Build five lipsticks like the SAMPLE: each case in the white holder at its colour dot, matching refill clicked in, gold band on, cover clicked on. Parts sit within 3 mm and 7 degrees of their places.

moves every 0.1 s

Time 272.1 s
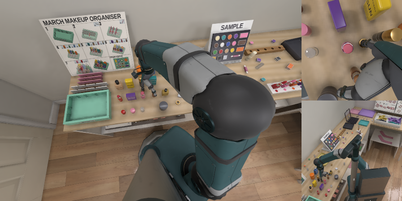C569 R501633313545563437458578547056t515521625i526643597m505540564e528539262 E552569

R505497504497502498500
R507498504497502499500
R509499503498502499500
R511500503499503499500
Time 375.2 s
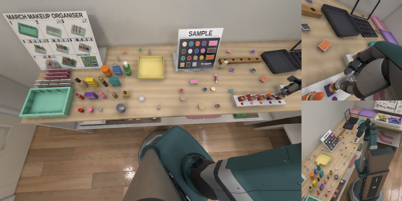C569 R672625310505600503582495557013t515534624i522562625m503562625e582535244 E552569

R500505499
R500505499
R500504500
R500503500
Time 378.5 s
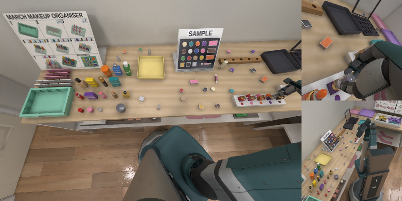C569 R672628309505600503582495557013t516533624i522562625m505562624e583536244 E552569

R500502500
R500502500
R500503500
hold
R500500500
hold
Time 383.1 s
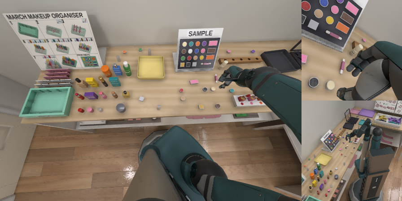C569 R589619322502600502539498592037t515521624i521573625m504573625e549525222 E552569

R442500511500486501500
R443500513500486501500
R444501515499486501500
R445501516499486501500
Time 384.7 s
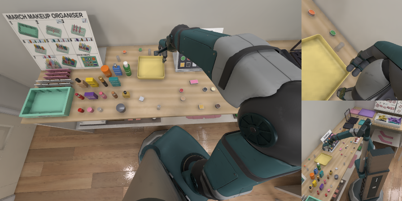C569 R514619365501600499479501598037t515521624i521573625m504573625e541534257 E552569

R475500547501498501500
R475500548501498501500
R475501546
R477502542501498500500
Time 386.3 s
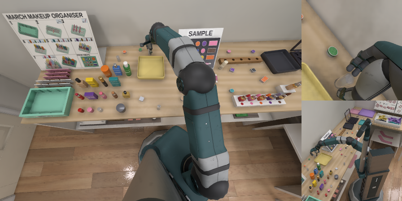C569 R497640399500600500474500597037t515521624i521573625m504573625e530564290 E552569

hold
hold
hold
Rt500505500i500496500m500495500
hold
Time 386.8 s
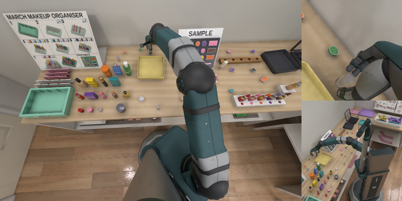C569 R497641399500600500474500597033t515523624i521571625m504571625e530564290 E552569

Rt500505500i500496500m500495500
Rt500504500i500496500m500495500
Rt500504500i500496500m500495500
Rt500504500i500496500m500495500
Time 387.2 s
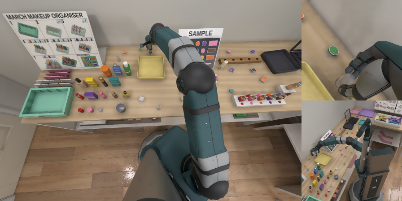C569 R497641399500600500474500597022t515528624i521566625m504564625e530564290 E552569

Rt500504500i500496500m500495500
Rt500504500i500496500m500495500
Rt500504500i500496500m500494500
Rt500504499i500498500m500498499
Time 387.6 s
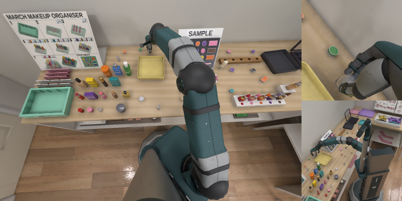C569 R497641399500600500474500597016t515530625i521563626m504560626e530564290 E552569

Rt501513496i499494498m500497498
Rt502521492i499488495m500494496
Rt502523491i499486494m500492496
Rt501518494i499488496m501493497
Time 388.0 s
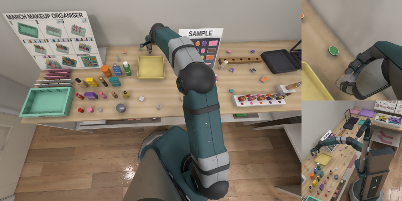C569 R497641399500600500474500597013t516533624i521562625m503560625e530564290 E552569

Rt500513496i500491497m501495498
hold
hold
hold
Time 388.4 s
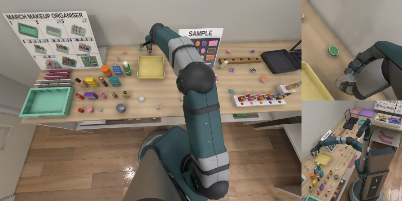C569 R497641399500600500474500597014t516532624i522562625m504560625e530564290 E552569

R500497500
R500494500
R500490500
R500486500
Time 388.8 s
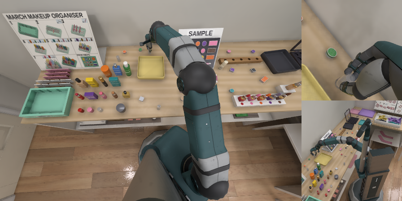C569 R497638399500600500474500597014t516532624i522562625m504560625e530564290 E552569

R500482500
R500478500
R500474499
R501470498
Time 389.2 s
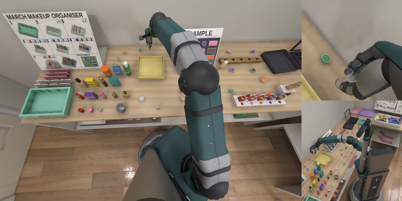C569 R497628399500600500474500597014t516532624i522562625m504560625e530561288 E552569

R503467493
R506465487
R511470477500501500500
R515478468
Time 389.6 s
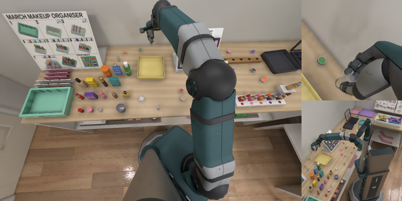C569 R500615392500600500475500597014t516532624i522562625m504560625e532553282 E552569

R519487459499502500500
R521495455499502500500t501516494i499489496m500493497
R523500454499502500500t501518494i499488496
R524501454499502500500t501521492i498487495m501492496
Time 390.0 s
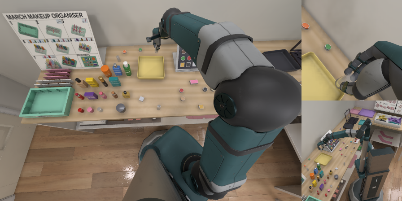C569 R508613374500600500478499597013t516533624i522562625m504560625e538538265 E552569

R524500454499503500500
R524500453499503500500
R526500453499503500500
R528501455499504500500
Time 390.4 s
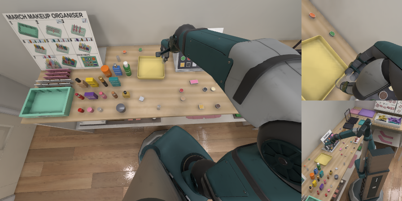C569 R519613354499600501482499598013t515533624i521562625m504560625e543529248 E552569

R533501459499506500500
R537502462499507500500
R541501465499508500500
R544499467499509500500
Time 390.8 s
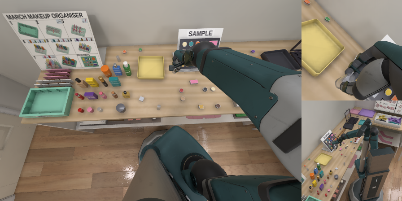C569 R533614338499600501492499600013t515533624i521562625m504560625e547525231 E552569

R546499471499510500500
R548499475499511500500
R550499481499513500500
R552498484499514500500
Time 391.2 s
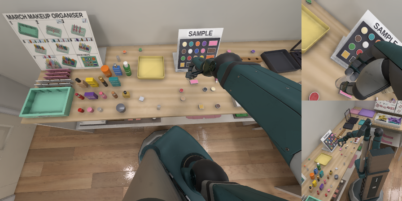C569 R552613328498600500510500600013t515533624i521562625m504560625e548525219 E552569

R555499487499514499500
R557500487499514499500
R557500490500514499500
R556500492500514499500
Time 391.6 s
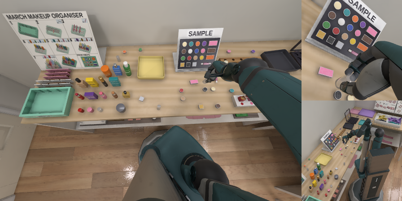C569 R573613324498600501529500596013t515533624i521562625m504560625e547525217 E552569

R557500492500514499500
R557499492500514500500
R556499491500514500500
R556500490500513499500
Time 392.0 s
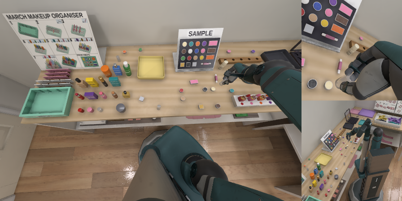C569 R594613320498600501548500588013t515533624i520562625m504560625e548525220 E552569

R558500489500513499500
R560501489499513499500
R559501491499512499500
R558501491500512499500
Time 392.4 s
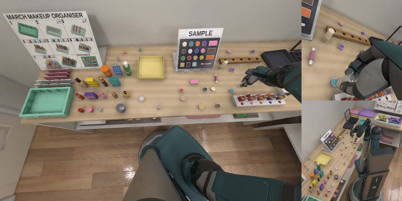C569 R617614317498600500562501578013t515533624i520562625m504560625e553525226 E552569

R558500490500512499500
R557500489500511499500
R554500490500510499500
R549500491500508499500
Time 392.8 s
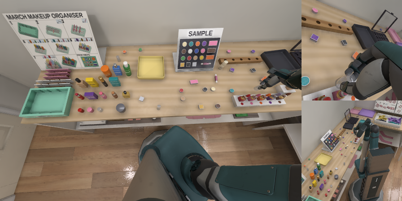C569 R638614313498600501573501568013t515533624i520562625m504560625e561527233 E552569

R545500492500507499500
R541501492500507499500
R535501493500506499500
R530501494500505499500
